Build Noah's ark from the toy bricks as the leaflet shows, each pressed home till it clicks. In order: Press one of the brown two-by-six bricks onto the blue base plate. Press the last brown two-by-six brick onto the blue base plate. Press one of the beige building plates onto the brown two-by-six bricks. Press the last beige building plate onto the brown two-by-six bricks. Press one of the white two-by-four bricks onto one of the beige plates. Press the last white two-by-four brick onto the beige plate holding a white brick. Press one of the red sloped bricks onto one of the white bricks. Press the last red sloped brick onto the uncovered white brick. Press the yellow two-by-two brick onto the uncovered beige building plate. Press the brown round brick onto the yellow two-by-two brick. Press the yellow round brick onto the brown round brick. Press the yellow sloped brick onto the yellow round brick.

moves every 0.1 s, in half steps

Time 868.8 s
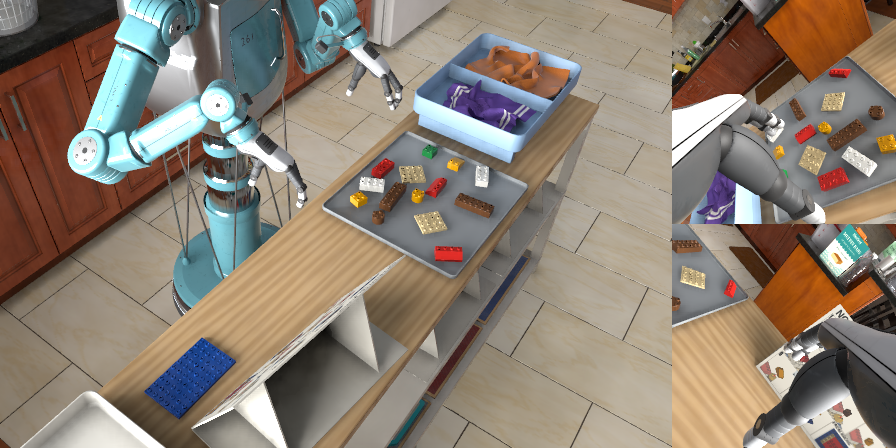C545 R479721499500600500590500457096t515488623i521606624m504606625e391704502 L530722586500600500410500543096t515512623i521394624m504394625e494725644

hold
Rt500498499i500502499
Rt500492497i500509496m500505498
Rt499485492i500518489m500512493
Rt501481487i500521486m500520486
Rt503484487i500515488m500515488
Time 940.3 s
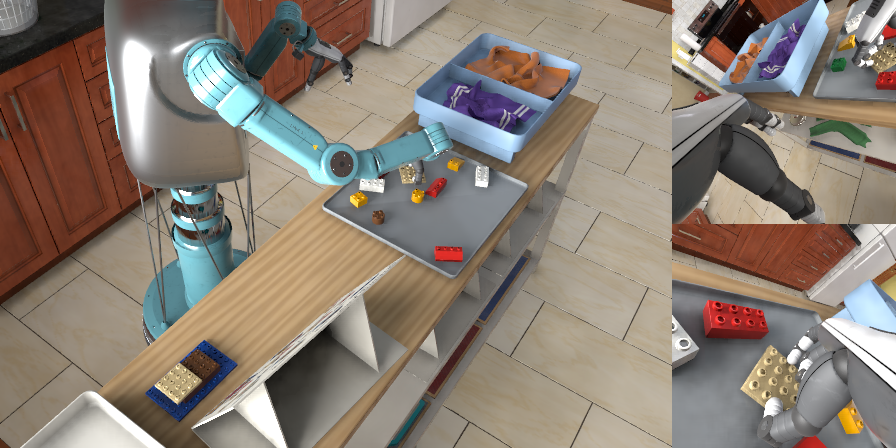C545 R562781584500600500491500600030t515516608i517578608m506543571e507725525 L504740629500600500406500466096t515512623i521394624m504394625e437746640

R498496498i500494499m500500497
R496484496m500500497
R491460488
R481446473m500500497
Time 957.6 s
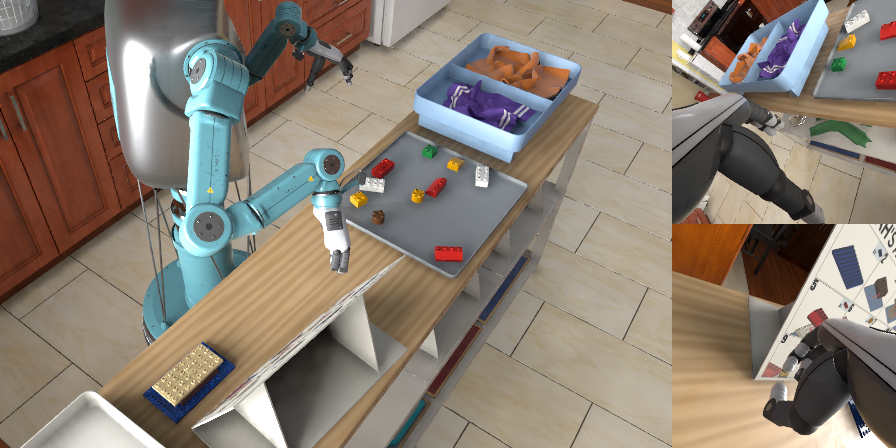C545 R513760487499600501524501403008t517531607i518564608m506544574e451717465 L504741629500600500406500466096t515512623i521394624m504394625e437746640

R600494581504458500500e641434485
R594496578504462500500e615466510
R590494580502462500500
R592496586502462500500
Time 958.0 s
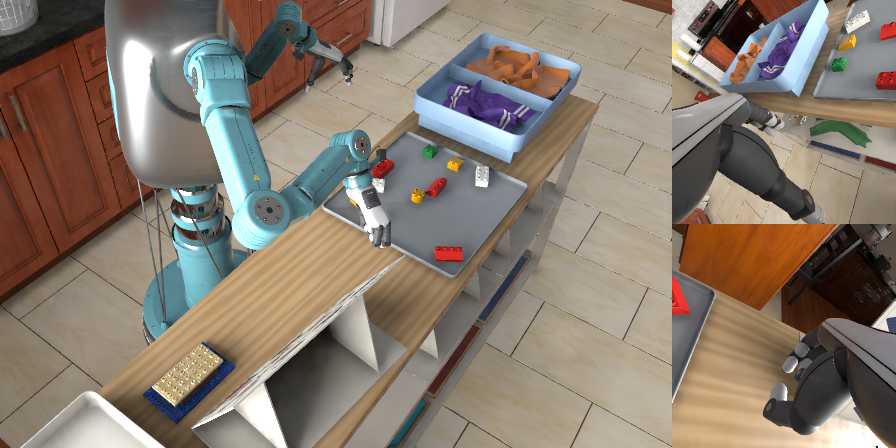C545 R533759503498600501550502414008t517531607i518564608m506544574e476711467 L504740629500600500406500466096t515512623i521394624m504394625e437746640

R599500593504458500500
R601502597504458500500
R601502599502458498500
R601502601502458498500
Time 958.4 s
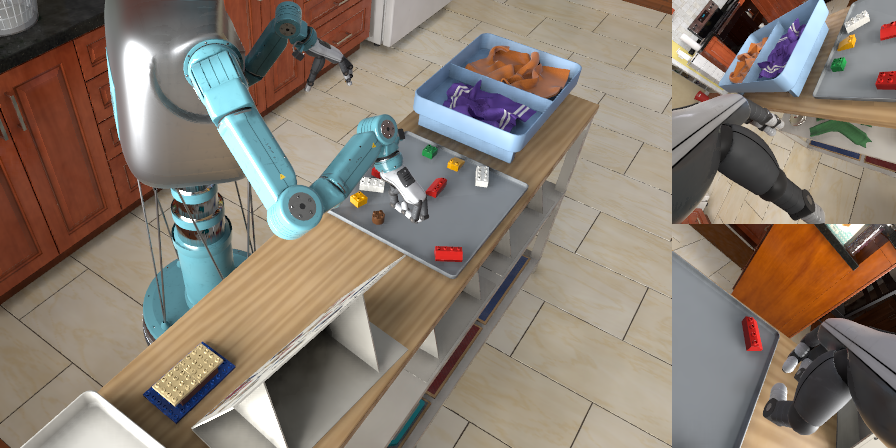C545 R553758522497600500573502432008t517531607i518564608m506544574e490720482 L504740629500600500406500466096t515512623i521394624m504394625e437746640

R599502601502458498500
R599502601502460498500e562502581
R599502603502462498500e558498589
R599502603504462498500e553496598
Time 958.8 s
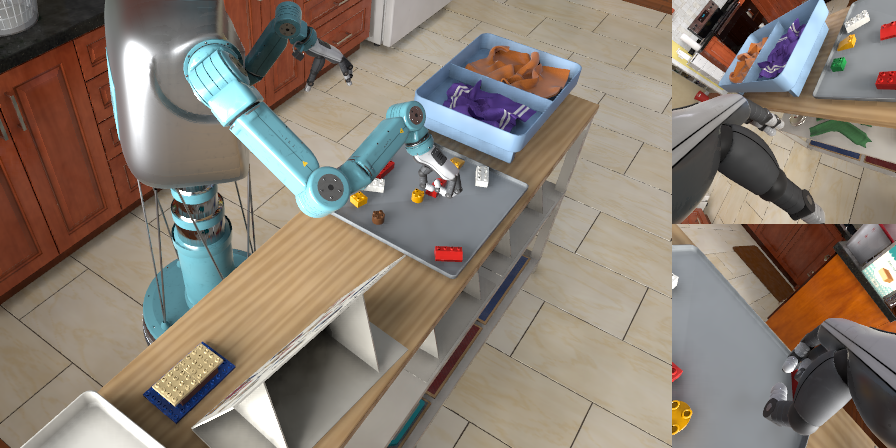C545 R573759543497600499589502455008t517531607i518564608m506544574e503721500 L504741629500600500406500466096t515512623i521394624m504394625e437746640

R597504605504464500500e549486602
R589506596502468498500
R576504582502474498500
R559502563502480498500
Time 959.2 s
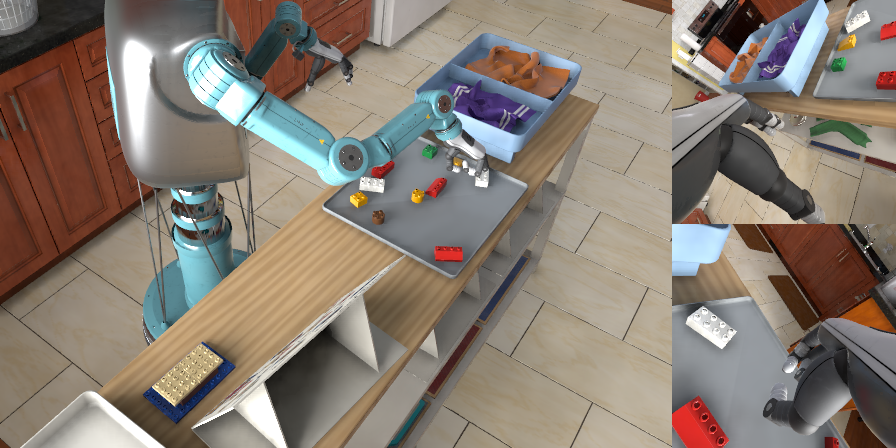C545 R591760562496600499597503475008t517531607i518564608m506544574e513716520 L504741630500600500406500466096t515512623i521394624m504394625e437746640

R542500546502486498500
R525502529
R511502515
hold
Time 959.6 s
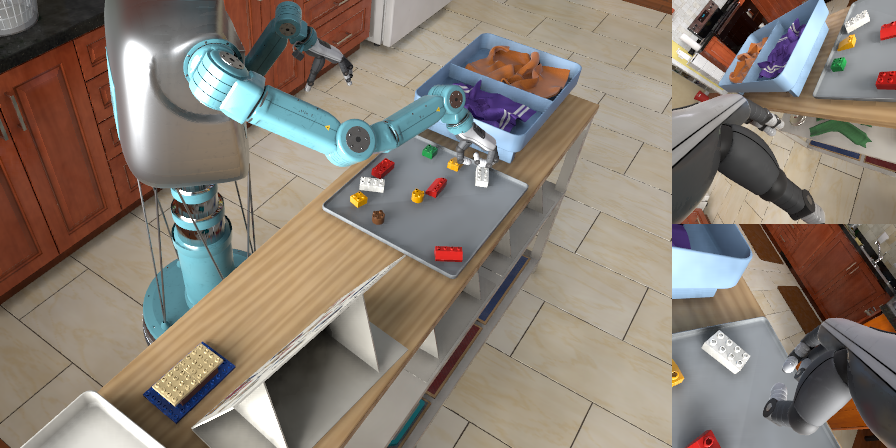C545 R597760568497600500598503481008t517531607i518564608m506544574e516713529 L504741629500600500406500466096t515512623i521394624m504394625e437746640

hold
hold
B501501500
B508505500
B520513500
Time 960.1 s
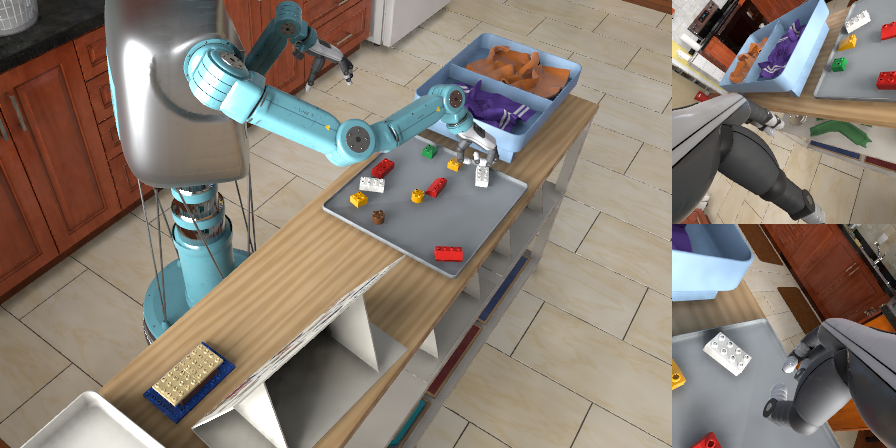C545 R598759569498600500598502481008t517531607i518564608m506544574e516713530 L504740630500600500406500466096t515512623i521394624m504394625e438746641

R504502504 B531521500
B534523500
B528519500
B515510500
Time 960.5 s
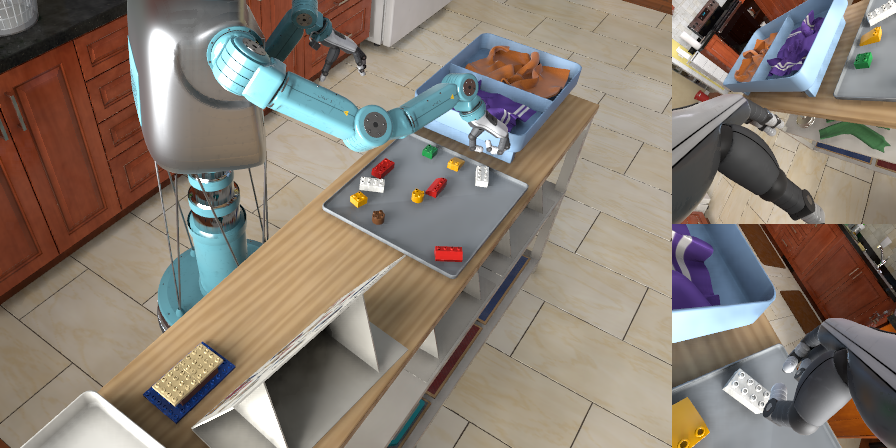C545 R608760583497600500598503481008t517531607i518564608m506544574e526713543 L514741644500600500406500466096t515512623i521394624m504394625e447746654

hold
hold
hold
R500500502500498500500
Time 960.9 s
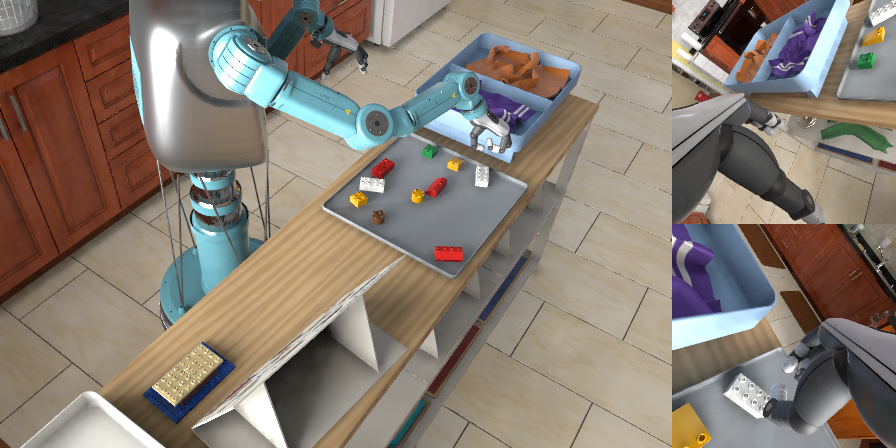C545 R608760583497600500598503481008t517531607i518564608m506544574e526713543 L515740644500600500406500466096t515512623i521394624m504394625e448746654

hold
hold
hold
hold
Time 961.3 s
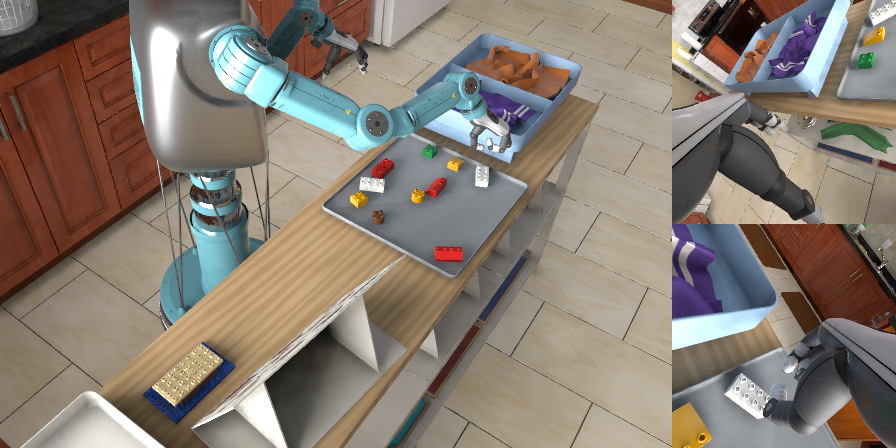C545 R608759583497600500598503482008t517531607i518564608m506544574e526713543 L515740644500600500406500466096t515512623i521394624m504394625e448746654

Ri500500501
Rt501496505i499506508m499501505
Rt501486515i497520516m499506526
Rt500470517i499533515m497531545
Rt499466511i503530507m500554543
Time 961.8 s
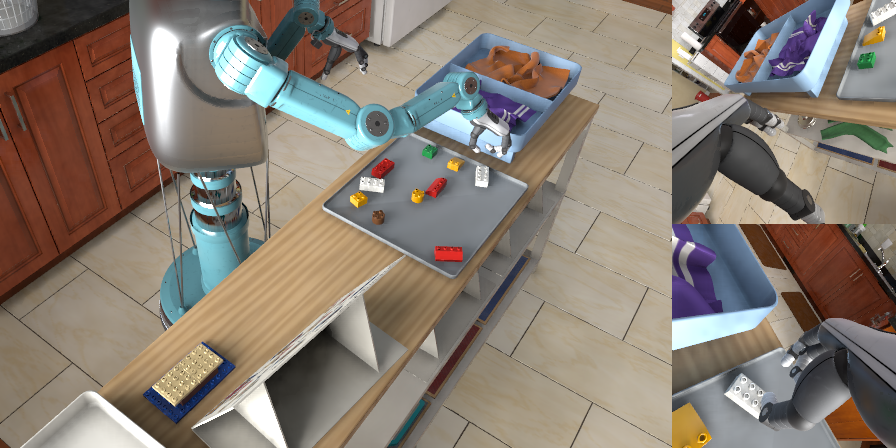C545 R608760583497600500598503482036t518516621i518589624m505546599e526713543 L515741644500600500406500466096t515512623i521394624m504394625e448746654

Rt499474503i502516500m502552526
Rt498486499m499531506
Rt498493498i502504499m499517500
hold
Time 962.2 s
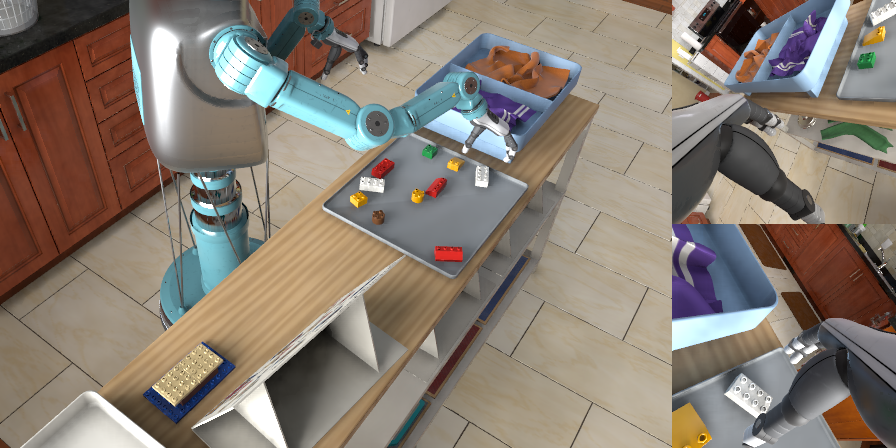C545 R608759583497600500598503482096t516490624i520605624m505600625e526713543 L515741644500600500406500466096t515512623i521394624m504394625e448746654

Ri501501500
hold
hold
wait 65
Rt500512502i500491501m500495500
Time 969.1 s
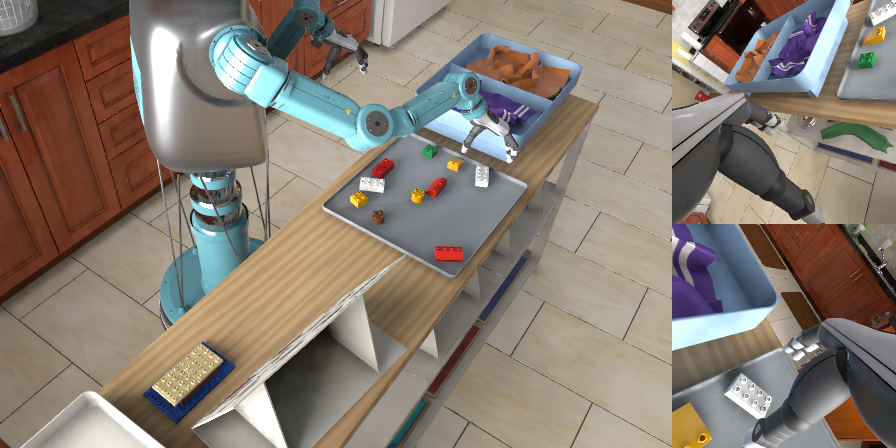C545 R608759583497600500598503482096t515488623i521605624m504606625e526713543 L515741644500600500406500466096t515512623i521394624m504394625e448746654

Rt500517502i500485501m500489500
Rt500517501i500485501m500488500
Rt500513500i500488500m500488500
Rt500512500i500487500m500488500
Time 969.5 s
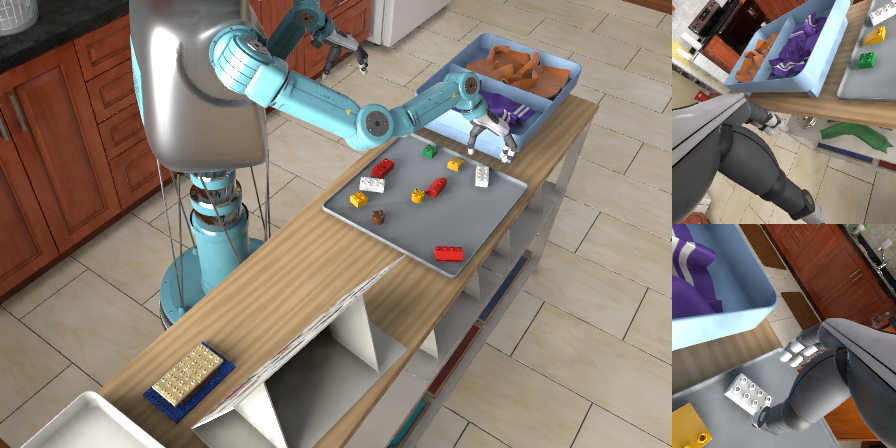C545 R608759583497600500598503482066t515508624i521587625m504592625e526713543 L515741644500600500406500466096t515512623i521394624m504394625e448746654

Rt500507500i500488500m500488500
Rt500507500i500495500m500488500
Ri500496500m500495500
Rm500495500
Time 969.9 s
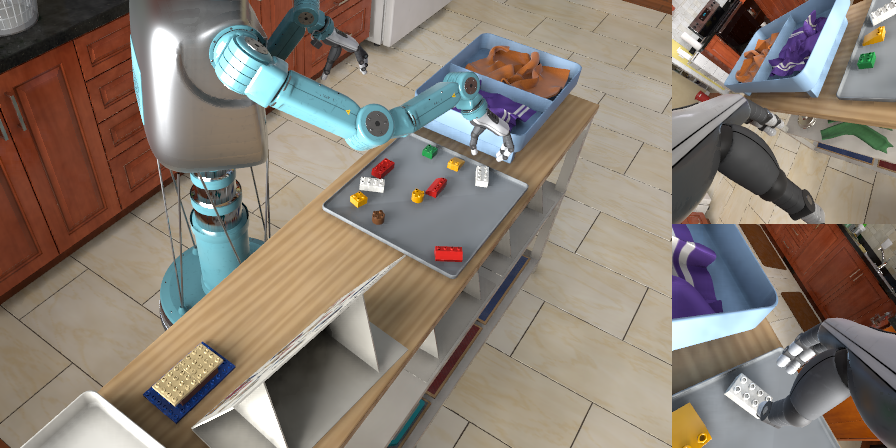C545 R608759583497600500598503482048t515516624i521578625m504580625e526713543 L515741644500600500406500466096t515512623i521394624m504394625e448746654

Rt500504500i500495500m500499500
Rt499500500i500499500m500499500
Rt500504500i500497500m500498500
Rt500499500i500502500
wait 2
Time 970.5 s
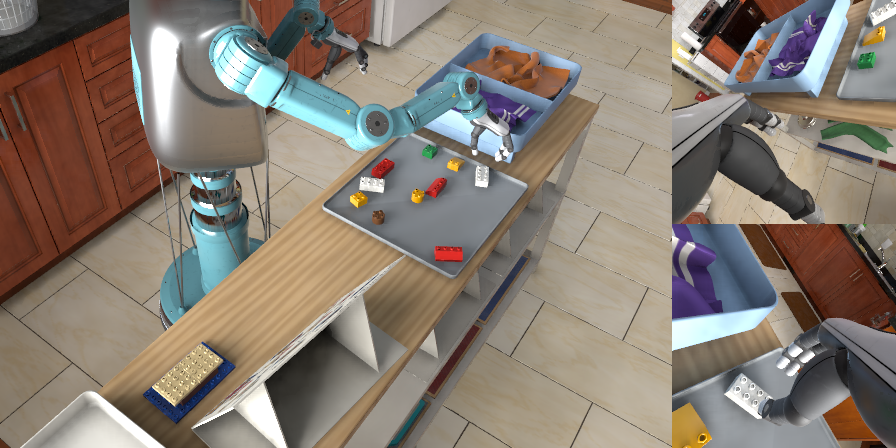C545 R608759583497600500598503482044t515517624i521576625m504576625e526713543 L515741644500600500406500466096t515512623i521394624m504394625e448746654

R500510500
R500522500
R500536498500500498500
R502542498500500496500
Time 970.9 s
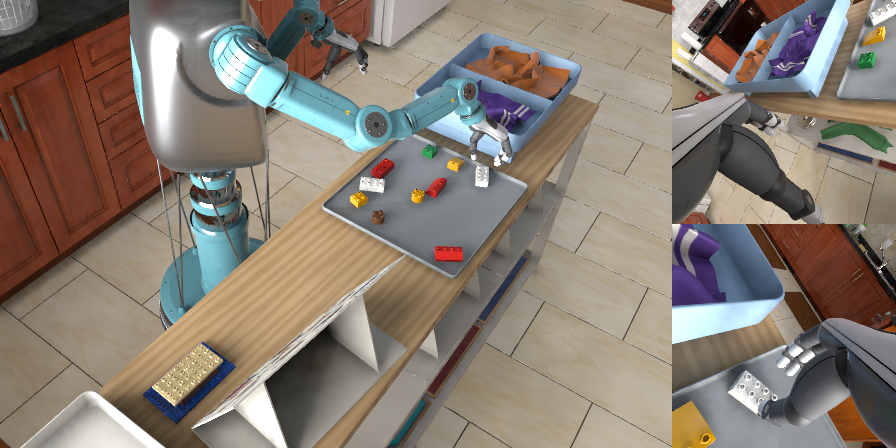C545 R608765583498600500598502482045t515517624i521577625m504576625e526714544 L515741644500600500406500466096t515512623i521394624m504394625e448746654

R502546498
R502546500
R498542500500500498500
R498532500
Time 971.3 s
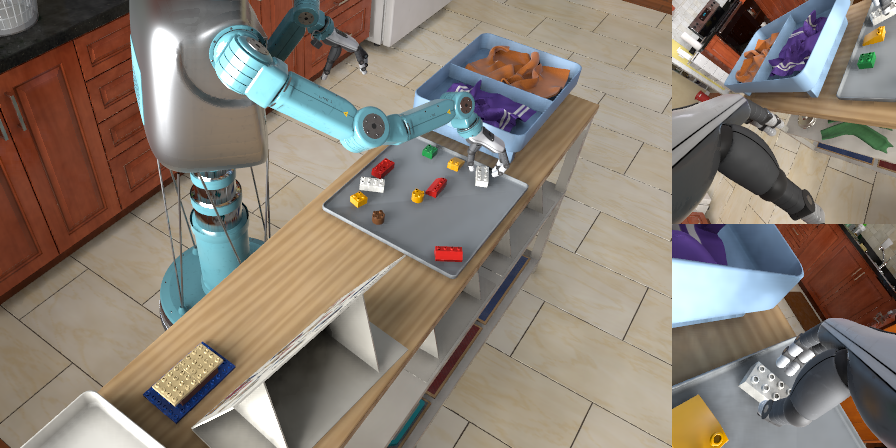C545 R609774583500600500598500482045t515517624i521577625m504576625e524716546 L515741644500600500406500466096t515512623i521394624m504394625e448746654

R500522500
R502514500
R500508500
hold
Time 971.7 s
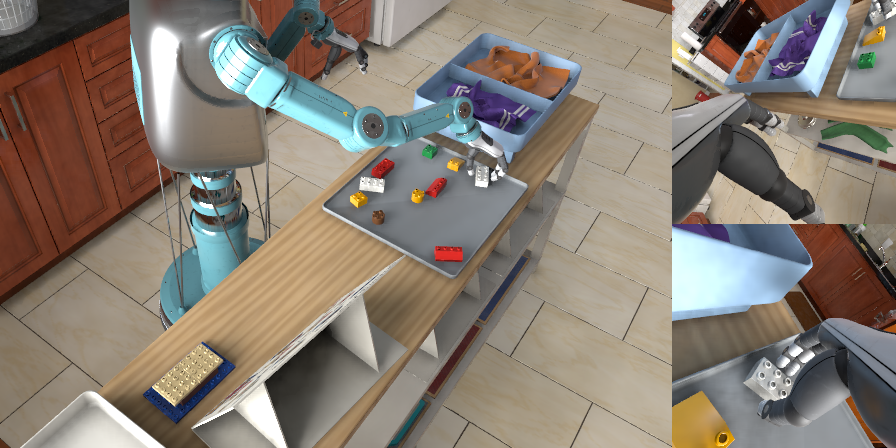C545 R609776583500600500598500482045t515517624i521577625m504576625e524717547 L515741644500600500406500466096t515512623i521394624m504394625e448746654

hold
hold
Rt500505500i500495500m500495500
hold
Ri500495500m500495500
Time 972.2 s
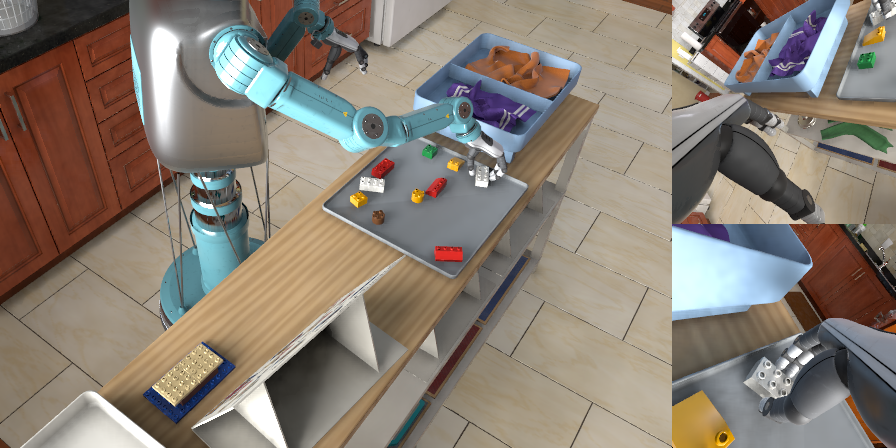C545 R609776583500600500598500482037t515520624i521573625m504572625e524717547 L515741644500600500406500466096t515512623i521394624m504394625e448746654

Rt500504500i500495500m500495500
Rt500504500i500495500m500495500
Rt500504500i500495500m500495500
Rt500504500i500495500m500495500
Rt500502500i500499500m500499500
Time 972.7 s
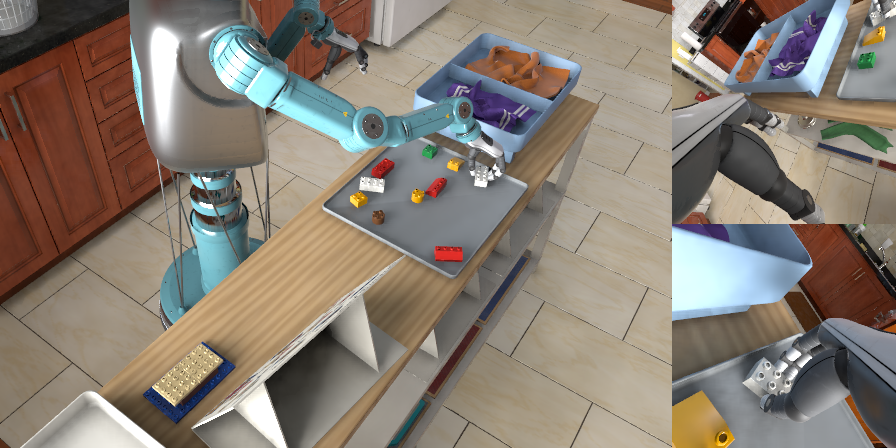C545 R609776583500600500598500482029t515523625i521568626m504567626e524717547 L515741644500600500406500466096t515512623i521394624m504394625e448746654

Rt500507499i500496499m500499499
Rt501512497i500494498m500498498
Rt501514496i500492497m500496498
Rt501514497i500491498m500494499
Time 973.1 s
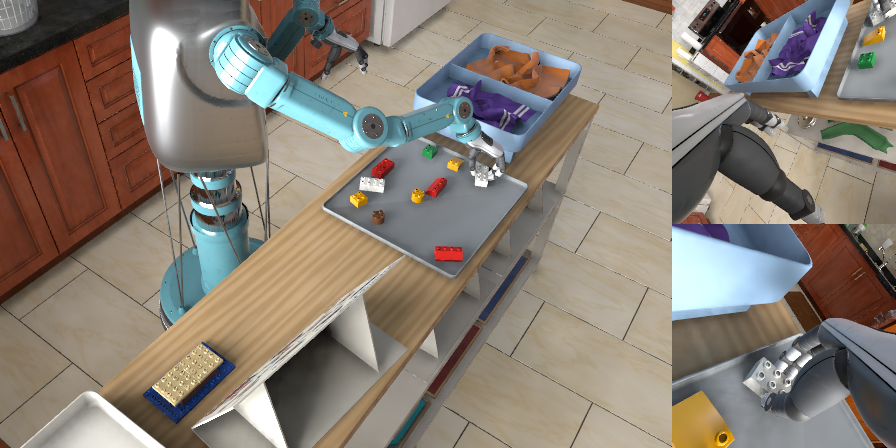C545 R609776583500600500598500482027t515525624i521567625m504567625e524717547 L515741644500600500406500466096t515512623i521394624m504394625e448746654

Rm500494499
hold
hold
hold
R500500502e496506506
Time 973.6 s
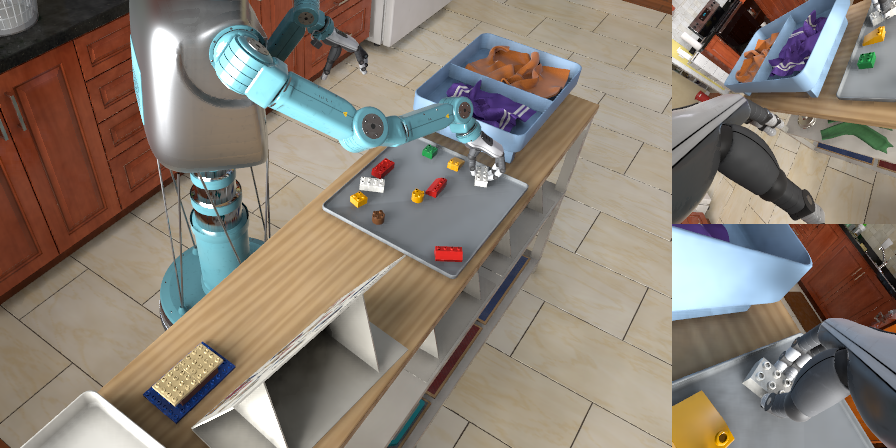C545 R609776583500600500598500482027t515524624i521566626m504566626e524717547 L515741644500600500406500466096t515512623i521394624m504394625e448746654

Re491512512
R500500500e487516519
Re487516521
R500500500500500500500e487514521
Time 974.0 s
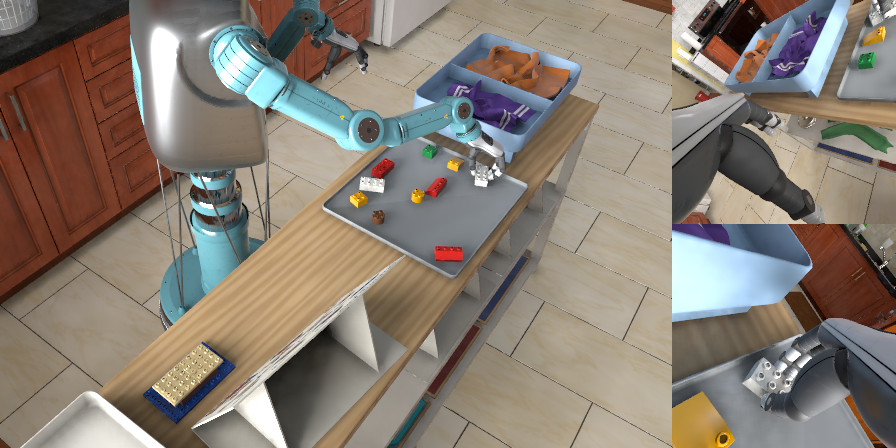C545 R609776583500600500598500482027t515524624i521566626m504566626e522720550 L515740644500600500406500466096t515512623i521394624m504394625e448746654

R500500500e487514521
R500492500e493508512
R500482498e496504500
R496462494
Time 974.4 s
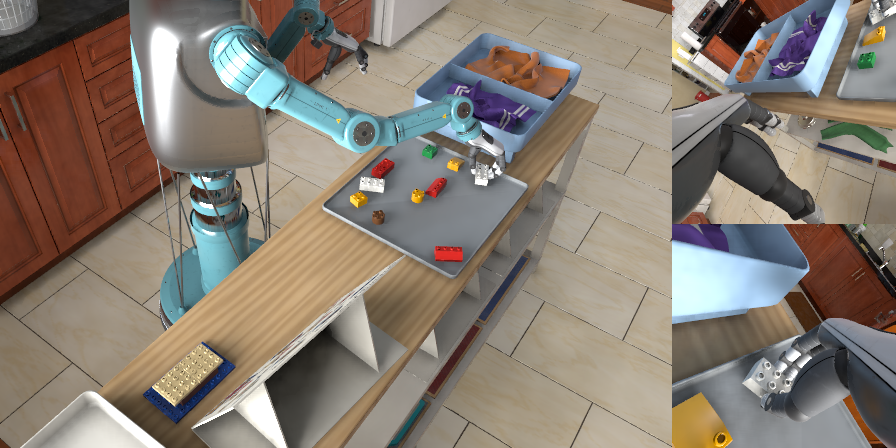C545 R609774583500600500598500482027t515524624i521566626m504566626e520722553 L515740644500600500406500466096t515512623i521394624m504394625e448746654

R485450487
R458456464
R429474435
R408488414
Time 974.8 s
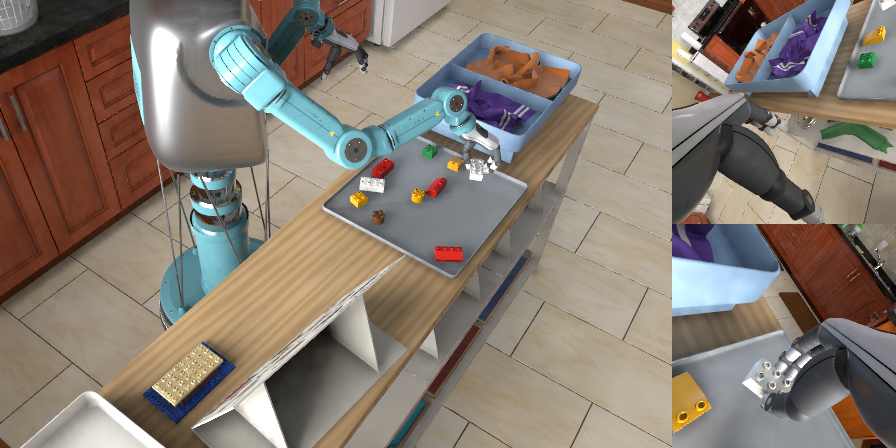C545 R601766575500600500598500482027t515525624i521566626m504566626e514729542 L515741644500600500406500466096t515512623i521394624m504394625e448746654

R401496407
R399498403
R399498401
R399498403e413510396
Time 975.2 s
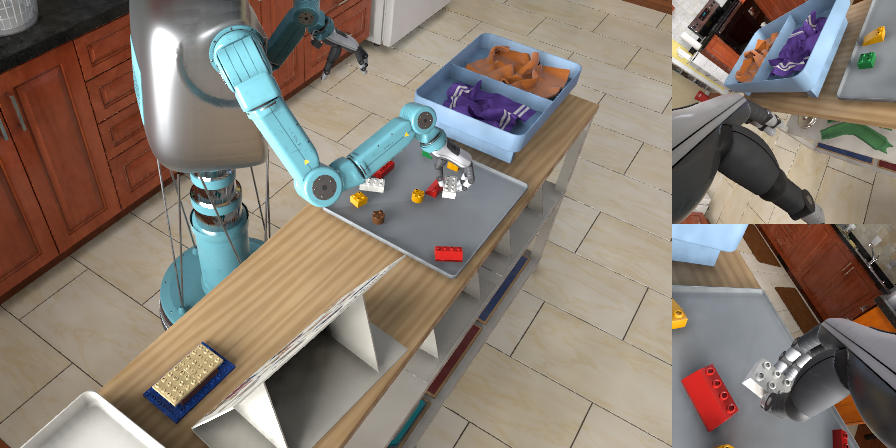C545 R580765555501600500598499482027t515525624i521566626m504566626e497738521 L515741644500600500406500466096t515512623i521394624m504394625e448746654

R399500407
R401500407
R401498405
R401498405
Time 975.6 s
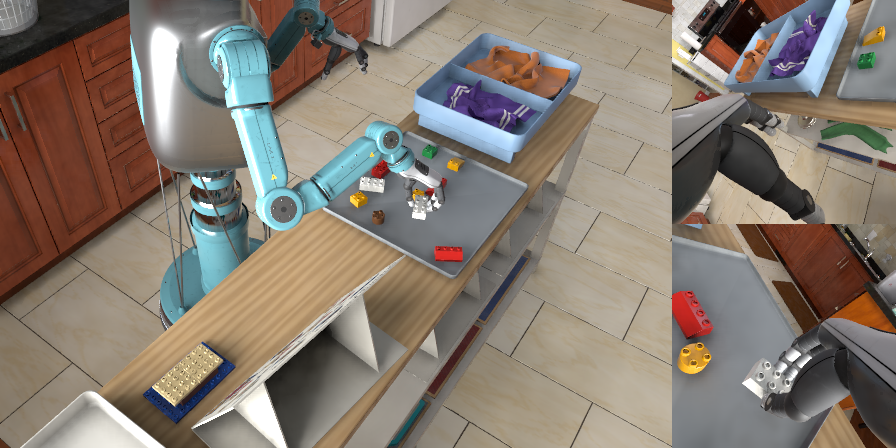C545 R559764536501600500598499483027t515525624i521566626m504566626e476736501 L515741644500600500406500466096t515512623i521394624m504394625e448746654

R401498407
R401496407
R401496407
R401498407
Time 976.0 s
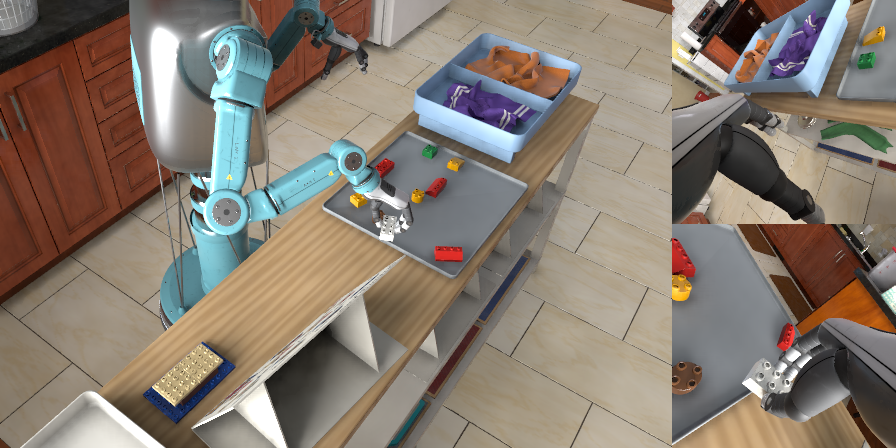C545 R539764516500600500598500483027t515525624i521566626m504566626e449728490 L515741644500600500406500466096t515512623i521394624m504394625e448746654

R403500407
R401500405e373442514
R401500401e381448534
R401502399500506500500e397474561
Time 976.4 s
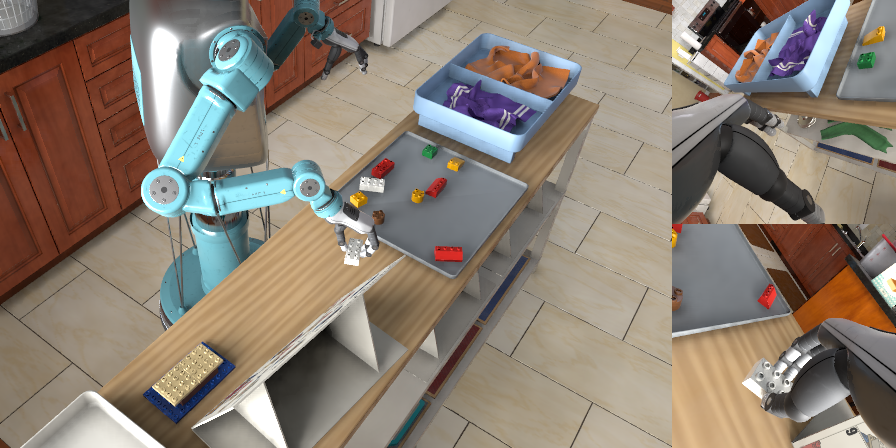C545 R518763496500600500598500483027t515525624i521566626m504566626e422716492 L515741644500600500406500466096t515512623i521394624m504394625e448746654

R401504401500510500500e418502580
R401506407500514502500e433496569
R404504411498518502500
R406504410498520502500e454468534
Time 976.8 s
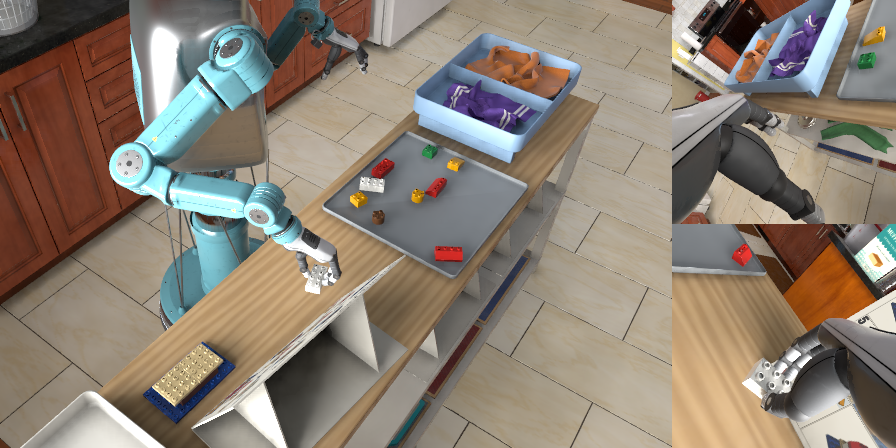C545 R498764476500600500596500473027t515525624i521566626m504566626e407713506 L515740644500600500406500466096t515512623i521394624m504394625e448746654

R405504408500522500500e470492540
R405504408500522500500e486518543
R403504409500522500500e493514528
R403504407498522502500e501514516
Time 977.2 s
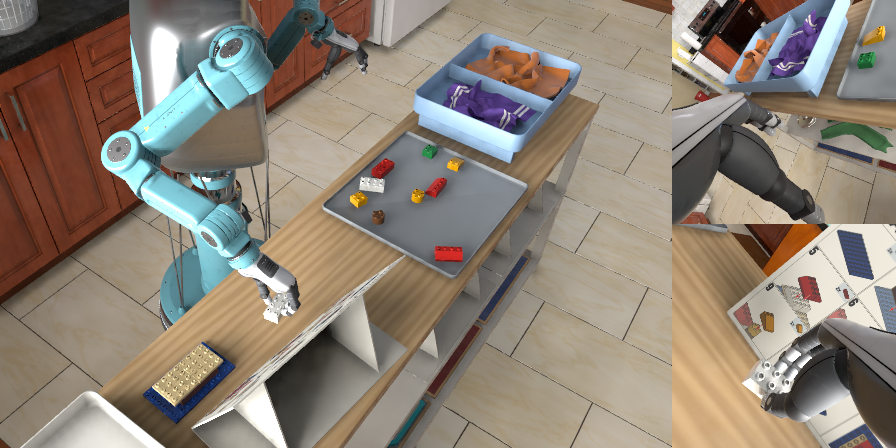C545 R478764457501600501591500459027t515525624i521566626m504566626e402713513 L515741644500600500406500466096t515512623i521394624m504394625e448746654

R401504405498522502500e502506504
R401502405500522502500e506502492
R403500407500520502500e515506481
R414502418498516500500e517504475
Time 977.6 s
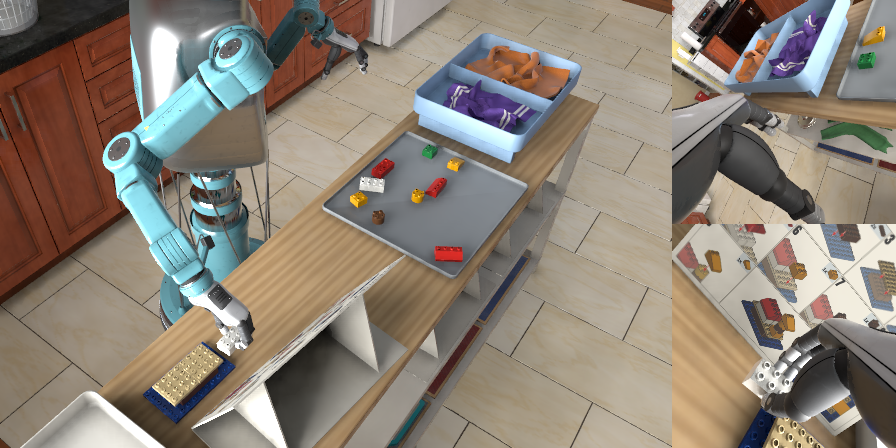C545 R457765437500600501584500445027t515525624i521566626m504566626e404715512 L515740644500600500406500466096t515512623i521394624m504394625e448746654

R426504429498512500500e513494471
R443502447498510502500e509490474
R462498464
R481498481500504502500t502514497
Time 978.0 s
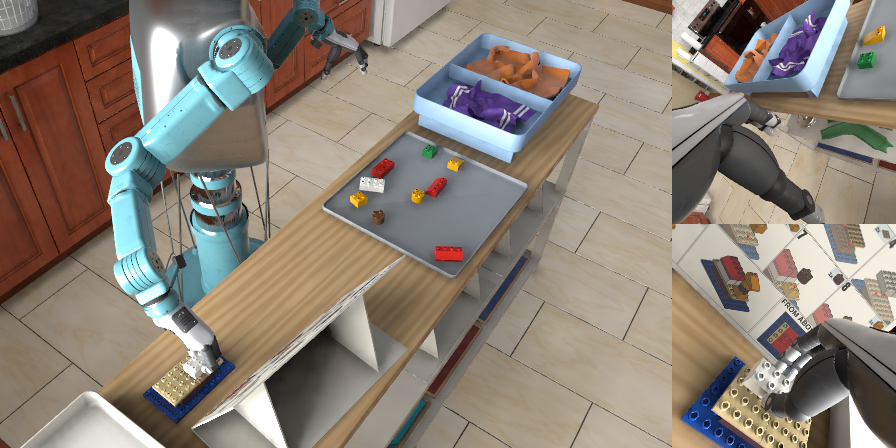C545 R445765426500600500580500440027t515525624i521566626m504566626e406713507 L515741644500600500406500466096t515512623i521394624m504394625e448746654

R494500492
hold
R500500500498500500500
hold
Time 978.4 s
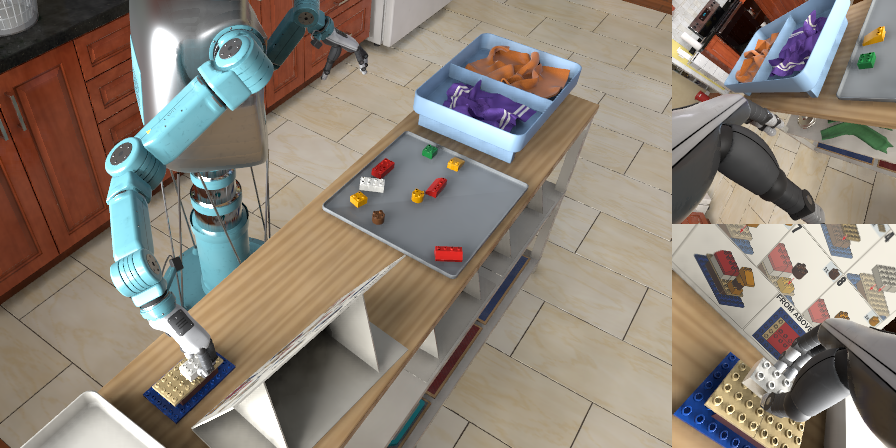C545 R444765425500600500579500439027t516525624i521566626m504566626e406713506 L515741644500600500406500466096t515512623i521394624m504394625e448746654

hold
R502506500500498500500
R504512500500496500500
R504514500500496500500
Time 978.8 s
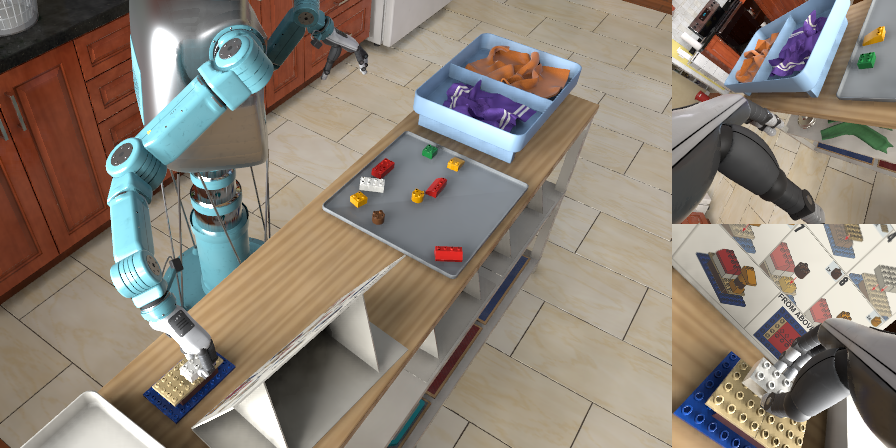C545 R444766425500600500580500440027t516525624i521566626m504566626e407714506 L515741644500600500406500466096t515512623i521394624m504394625e448746654

R502514498498496500500
R500512498
R500508500500498500500
hold
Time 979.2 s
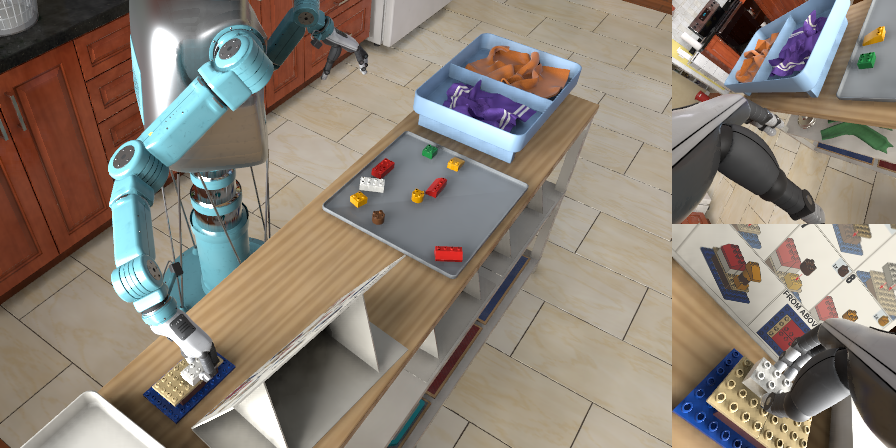C545 R444768424500600499581500442027t516525624i521566626m504566626e408714506 L515741644500600500406500466096t515512623i521394624m504394625e448746654

hold
R500506500t501517496i499489497m500494498
R500510500t502526491i499483494m500491496
R500514502t502530490i499481493m501490496
R500520504t503531489i499480493m501489496
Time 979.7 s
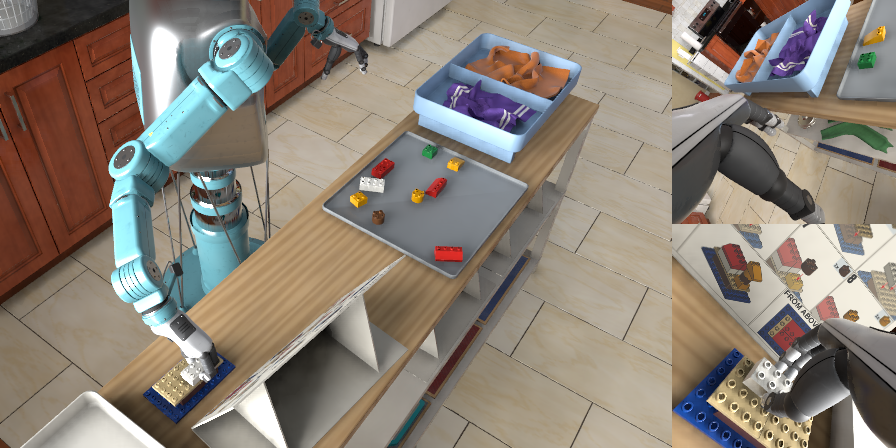C545 R444769424500600499581499442025t516525624i521565625m504565625e408715505 L515741644500600500406500466096t515512623i521394624m504394625e447746654

R498526504
R498532504
R498532504
R498534504
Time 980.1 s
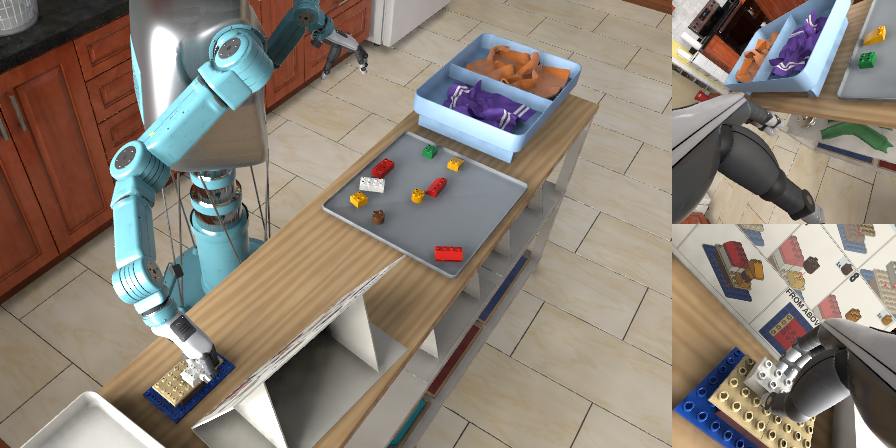C545 R444770424500600498581499442025t516525624i520565625m505565625e408715506 L515741645500600500406500466096t515512623i521394624m504394625e447746654

R498536504
hold
hold
R498522502t501516496i500490497m500495498
R500510500t500500501i500499500m500499500
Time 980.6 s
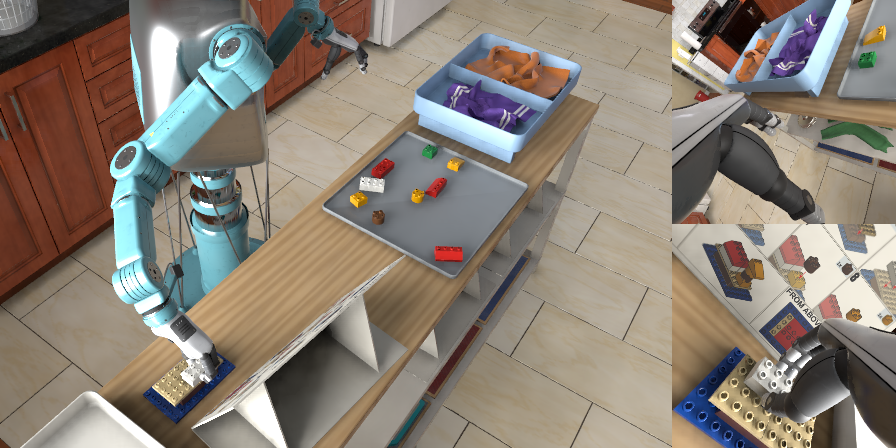C545 R444770424500600498581499442025t516525624i520565625m505565625e408715505 L515741645500600500406500466096t515512623i521394624m504394625e447746654

R500506500t500499500i500501500m500501500
R500504500t500499500i500502500m500502500
R498500502t500499499i500502500m500503500
Rt500498500i500503500m500503500
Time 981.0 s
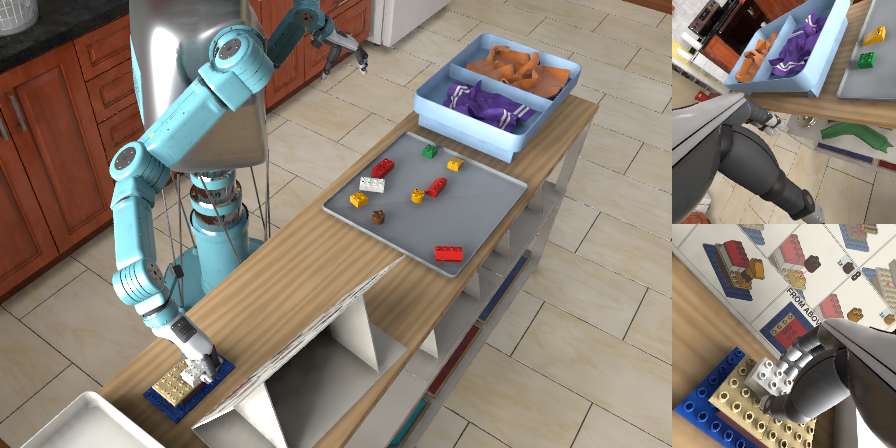C545 R444770424500600499581500442031t515522624i520568625m505567625e408715505 L515741644500600500406500466096t515512623i521394624m504394625e448746654

R500498500t500493500i500509500m500508500
R500494498t500495500m500508500
R500480498t500497500
R504468502i501502500
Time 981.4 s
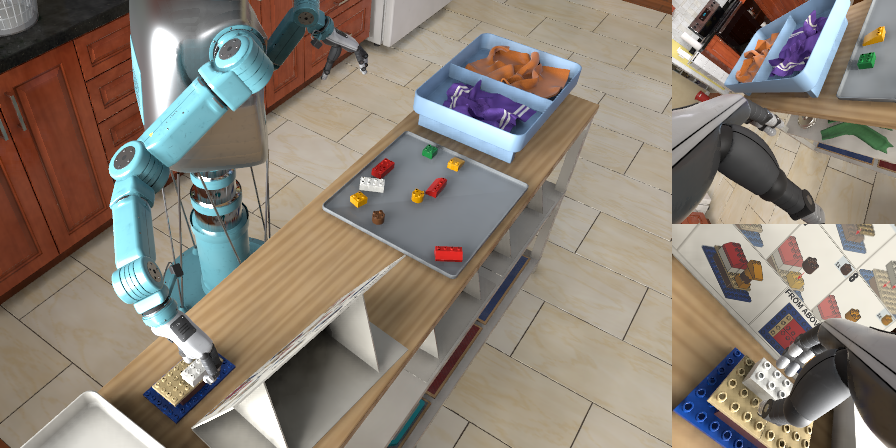C545 R444768424500600499581500442044t515517624i520576625m505576625e408714505 L515740644500600500406500466096t515512623i521394624m504394625e448746654

R525462519500496500500e490496508
R552464540500490500500e497514518
R581474562500484500500e501524524
R600484579500478500500m499500501e501522524
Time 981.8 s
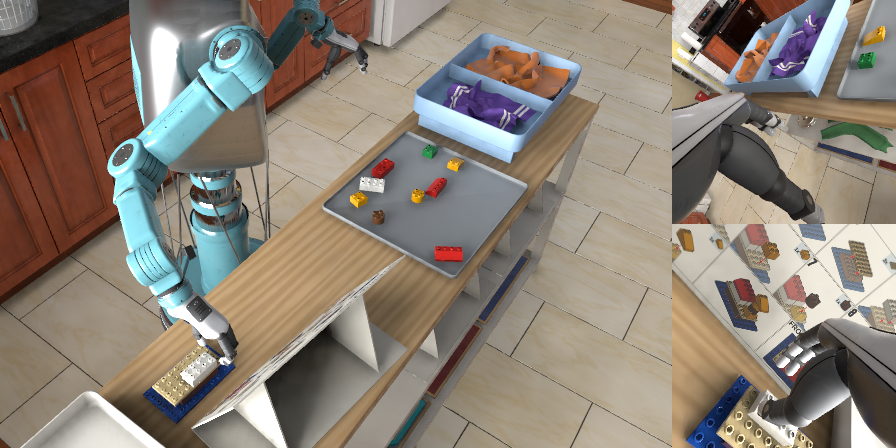C545 R452762430500600499584500445045t515517624i521576625m505576625e407716509 L515741644500600500406500466096t515512623i521394624m504394625e448746654

R610490587502476500500e505520518
R612494587502474500500
R610492583502472500500
R608490581502472498500
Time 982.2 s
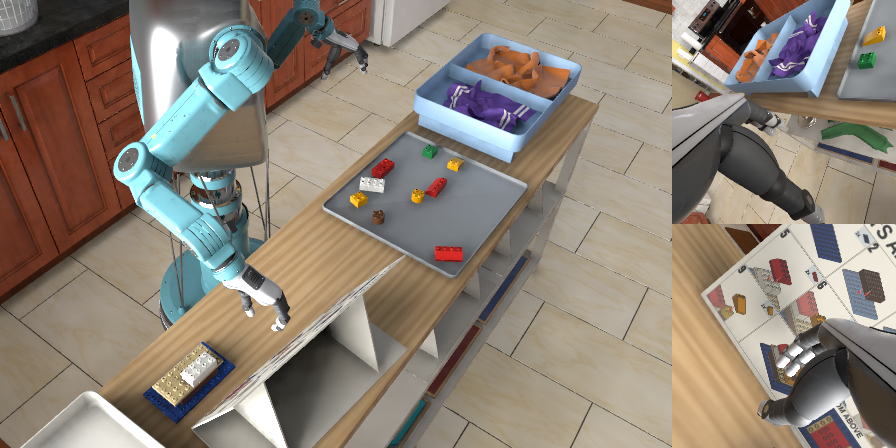C545 R477759450499600499593501464045t515517624i521577625m504576626e409720510 L515740644500600500406500466096t515512623i521394624m504394625e448746654

R606490585502472498500
R606492589502474500500
R605492595502474500500e537512468
R601492599502476500500
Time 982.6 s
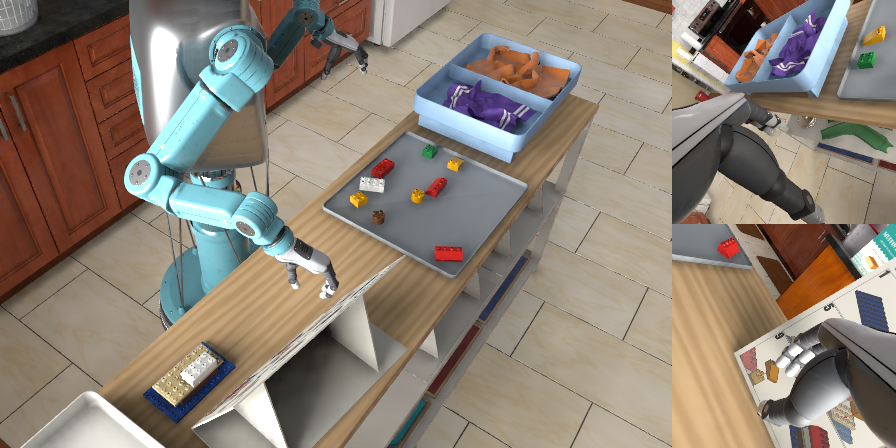C545 R499757468499600500598501482045t515517624i521577625m504576626e415723505 L515741644500600500406500466096t515512623i521394624m504394625e448746654

R593496602500480500500
R589496604500486498500
R585498608502492498500
R584498614
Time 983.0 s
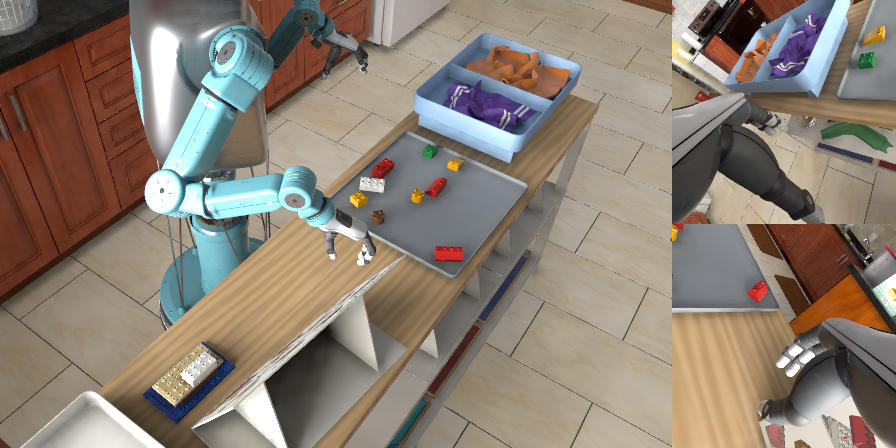C545 R518757490499600500600501493045t515517624i521577625m504576626e426728501 L515740644500600500406500466096t515512623i521394624m504394625e448746654

R578502618
R572502621e589546512
R564500621e593546522
R558498623e596542529
